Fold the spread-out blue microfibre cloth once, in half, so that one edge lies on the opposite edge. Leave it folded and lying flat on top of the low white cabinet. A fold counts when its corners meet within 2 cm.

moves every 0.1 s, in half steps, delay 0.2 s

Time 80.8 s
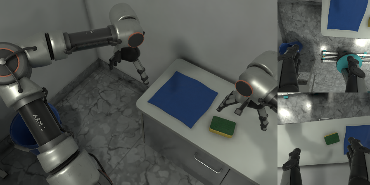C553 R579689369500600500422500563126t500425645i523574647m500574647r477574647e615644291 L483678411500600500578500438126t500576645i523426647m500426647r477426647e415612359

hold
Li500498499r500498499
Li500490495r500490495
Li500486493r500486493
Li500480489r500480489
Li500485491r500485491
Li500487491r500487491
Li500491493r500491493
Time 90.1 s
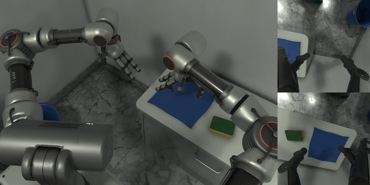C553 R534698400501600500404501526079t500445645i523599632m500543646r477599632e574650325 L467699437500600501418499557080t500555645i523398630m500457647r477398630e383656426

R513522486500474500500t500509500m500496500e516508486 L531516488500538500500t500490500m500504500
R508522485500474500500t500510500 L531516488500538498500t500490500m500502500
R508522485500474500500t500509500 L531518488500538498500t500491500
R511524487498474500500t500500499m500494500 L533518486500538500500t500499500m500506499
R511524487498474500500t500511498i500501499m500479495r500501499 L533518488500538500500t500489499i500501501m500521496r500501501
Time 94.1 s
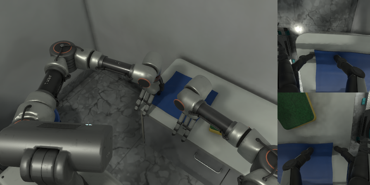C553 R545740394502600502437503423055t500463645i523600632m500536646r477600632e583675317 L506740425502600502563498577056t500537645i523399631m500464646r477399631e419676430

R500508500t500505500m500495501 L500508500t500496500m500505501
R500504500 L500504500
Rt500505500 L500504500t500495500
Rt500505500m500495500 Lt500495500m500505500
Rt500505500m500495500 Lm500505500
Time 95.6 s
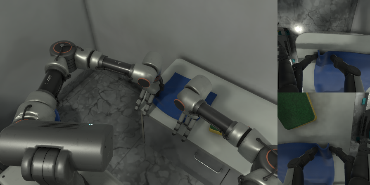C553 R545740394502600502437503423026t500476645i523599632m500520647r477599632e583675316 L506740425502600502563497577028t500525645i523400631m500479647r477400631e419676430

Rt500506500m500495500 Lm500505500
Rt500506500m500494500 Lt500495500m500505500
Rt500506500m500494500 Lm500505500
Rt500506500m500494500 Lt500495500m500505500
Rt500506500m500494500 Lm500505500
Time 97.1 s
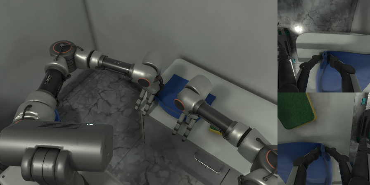C553 R545740394502600502437503423002t500487645i523596635m500507647r477596635e583675317 L506739425502600502563497577003t500515645i523400632m500495647r477400632e419675431

Ri500494504r500494504 Li500507506m500525485r500507506
Ri500493504r500493504 Li500507505r500507505
Ri500493504r500493504 L500504500i500507504r500507504
R502494502i500494503r500494503 L500494502i500506504r500506504
R505480505i500494503r500494503 L503480506i500506503r500506503
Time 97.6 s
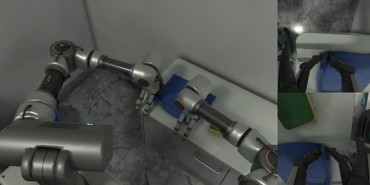C553 R545740394502600502437503423001t500487645i523586641m500507647r477586641e583675317 L506739425502600502563498577002t500515645i523410639m500496647r477410639e419675431

R510464513498500502500i500495503r500495503 L510464513498500502500i500506503r500506503
R516452520i500495502r500495502 L516452520
R524450531 L526450531i500505502r500505502
R533456540498498500500 L533456540498498500500i500505502r500505502e538468498
R535468544e477476525 L535468544e538476496
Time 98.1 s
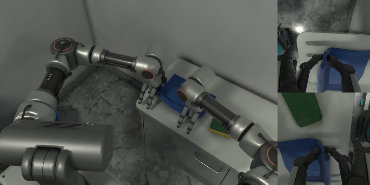C553 R549730398500600501437501422001t500487645i523578645m500507647r477578645e582670319 L509730430501600501563499577002t500515645i523419643m500496647r477419643e423671430

R531482541 L533480540500500500500
R521492526 L521492528
R509500509
hold
hold
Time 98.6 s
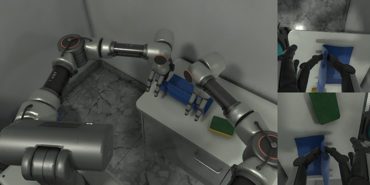C553 R555725407500600500438500422001t500487645i523578645m500507647r477578645e577666323 L516725438500600499563500578002t500515645i523422645m500496647r477422645e430667429

hold
hold
R502500502 L502502502
R510508513 L511508511
R519516524 L521516522
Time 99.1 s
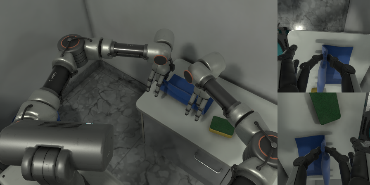C553 R555725407500600500437500422001t500487645i523578645m500507647r477578645e577666323 L516725438500600500563500578002t500515645i523422645m500496647r477422645e430668429

R526524531 L526526529
R528528533 L528530529
R526534533 L526532529
R524536529 L523534526502498500500
R519530522 L518532520
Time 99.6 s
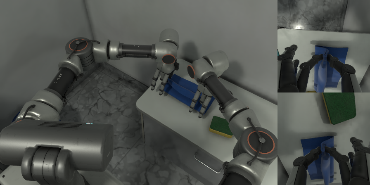C553 R562732415500600500438500422001t500487645i523578645m500507647r477578645e570670329 L523731445500600499563501578002t500515645i523422645m500496647r477422645e439671427

R514522515 L514522513
R507512509 L507510505
R502504504 L500504502
hold
L500500500
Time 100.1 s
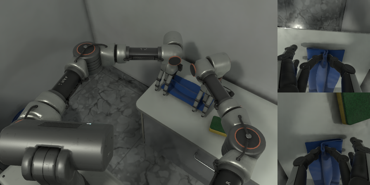C553 R565737418500600500438500422001t500487645i523578645m500507647r477578645e566673332 L526737448500600500562500578002t500515645i523422645m500496647r477422645e443674426

Rt500517492m500476486 Lm500524486
Rt500506496i500507497m500489493r500506497 Lt500493497i500494497m500511493r500494497
Rt500485500i500514492m500515500r500514492 Lt500514500i500483491m500483500r500483491
Rt500470500i500518489m500534500r500519489 Lt500528500i500480488m500464500r500480488
Rt500467500i500514491m500537500r500515490 Lt500531500i500484490m500461500r500484490
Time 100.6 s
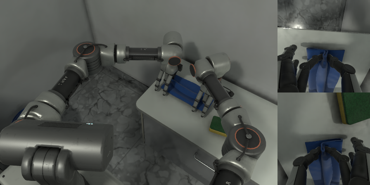C553 R565737418500600500437500422005t500486644i523584642m500509646r477583642e566673332 L526737448500600500562500578005t500516645i523416642m500493646r477416642e443674426

Rt500477500i500510493m500525500r500511492 Lt500522499i500489492m500474499r500489492
Rt500489499i500508494m500510499r500508494 Lt500510499m500489499
Rt500496500
Lt500501500
hold
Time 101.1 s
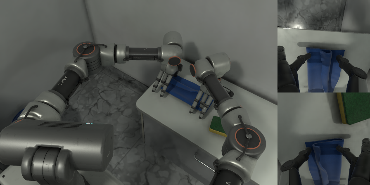C553 R565737418500600500437500422069t500456645i523602630m500543647r477602629e566673332 L526737448500600500562500578070t500544645i523398630m500457647r477398630e443674426

hold
hold
R502500500 L498500502
R507496495500508500500 L493496507498490500500
R515490490500518500500 L487490512498480500500
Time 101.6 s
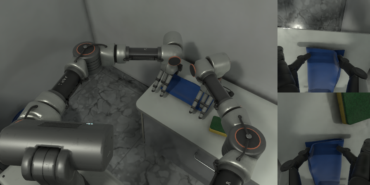C553 R565737418500600500437500422070t500455645i523603629m500543646r477603629e566673332 L526737448500600500562500578070t500544645i523398629m500457647r477398629e442674426

R520480486500524500500 L482480514500476500500
R520468484500526500500 L480468514500476500500
R512448479498522500500e528466481 L479448509500478500500e479468507
R503432475498516502500e529458476 L476430499500482500500
R493418471500510502500e531454472 L472418485
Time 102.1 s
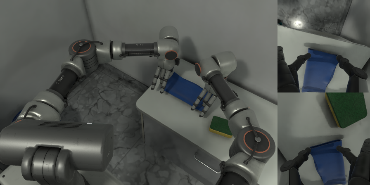C553 R569729414500600500423500436070t500455645i523603629m500543646r477603629e572669328 L521729452500600500545500589070t500544645i523398629m500457647r477398629e438670427

R482414468 L473416475
R478426470 L477426473
R479444474 L481442474
R488470485498500500500 L488470483
R496490496
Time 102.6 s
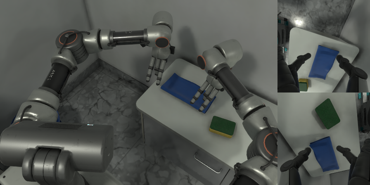C553 R565709406500600501420501440070t500455645i523603629m500543646r477603629e579658321 L514709446501600500541499591070t500544645i523398629m500457647r477398629e429661429

hold
hold
hold
hold
hold
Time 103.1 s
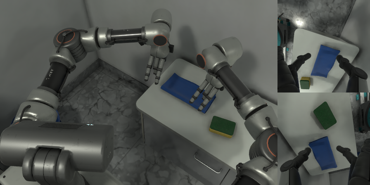C553 R565708406500600500420500440070t500455645i523603629m500543646r477603629e579658321 L514708445500600500541500591070t500544645i523398629m500457647r477398629e429660429

hold
hold
hold
hold
hold
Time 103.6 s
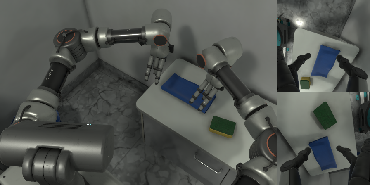C553 R565708406500600500420500440070t500455645i523603629m500543646r477603629e579658321 L514708445500600500541500591070t500544645i523398629m500457647r477398629e429660429

hold
hold
hold
hold
hold
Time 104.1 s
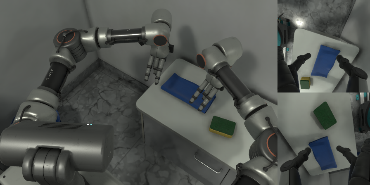C553 R565708406500600500420500440070t500455645i523603629m500543646r477603629e579658321 L514708445500600500541500591070t500544645i523398629m500457647r477398629e429660429

done
